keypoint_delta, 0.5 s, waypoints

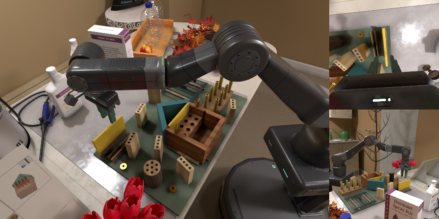R -205 513 454, 1 100 0, -82 1 57, 32. Camera 671, -2 73 69, 100 2 0

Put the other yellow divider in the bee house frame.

R495562500498500500498499500
